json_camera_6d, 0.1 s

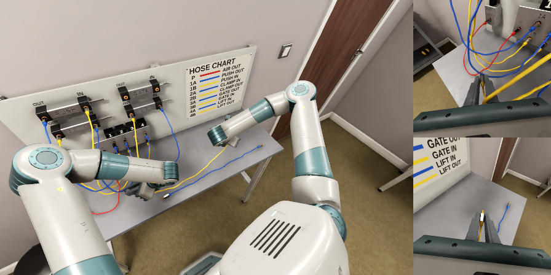R 135 2 1012, 35 3 94, 83 45 -32, 14. L -325 226 807, -74 39 55, 11 -73 67, 15. Base. Camera 868, 6 -65 -75
{"right": {"position": [0.135, 0.002, 1.012], "rotation": [0.430, -0.894, -0.129, 0.834, 0.447, -0.323], "gripper": 0.014}, "left": {"position": [-0.325, 0.226, 0.807], "rotation": [-0.662, -0.559, -0.499, 0.111, -0.732, 0.672], "gripper": 0.015}, "base": [0.000, 0.000, 0.000]}

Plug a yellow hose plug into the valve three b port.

{"right": {"position": [0.135, 0.002, 1.011], "rotation": [0.430, -0.894, -0.130, 0.834, 0.448, -0.323], "gripper": 0.000}, "left": {"position": [-0.324, 0.229, 0.806], "rotation": [-0.654, -0.564, -0.505, 0.134, -0.742, 0.656], "gripper": 0.008}, "base": [0.000, 0.000, -0.001]}
